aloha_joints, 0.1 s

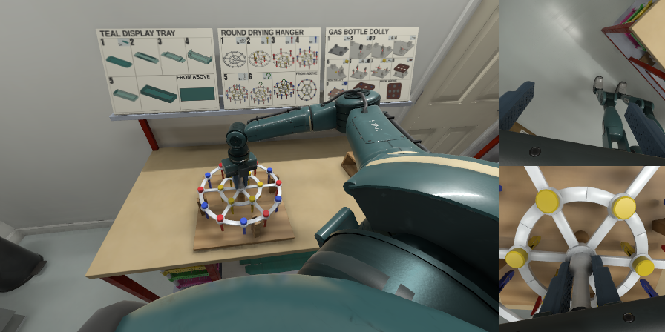R joints 91 55 -109 101 88 -73 59, 448 -280 948, -2 0 -100, -23 -97 0, 24. L joints -23 117 27 103 114 -86 24, 404 399 1162, 0 0 -100, 0 -100 0, 110. Torso joints 477. Base. Head -37 42. Camera 93 -49 1412, 59 -45 -66, -61 -79 0
[-0.397, 2.039, 0.470, 1.798, 1.996, -1.505, 0.414, 1.00, 1.580, 0.967, -1.894, 1.765, 1.530, -1.270, 1.037, 0.22, 0.477, 0.000, 0.000, 0.000, -0.653, 0.728]

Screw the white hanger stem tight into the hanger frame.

[-0.411, 2.048, 0.473, 1.793, 1.999, -1.496, 0.414, 1.00, 1.562, 0.965, -1.894, 1.743, 1.508, -1.251, 1.488, 0.17, 0.478, 0.000, 0.000, 0.000, -0.652, 0.728]
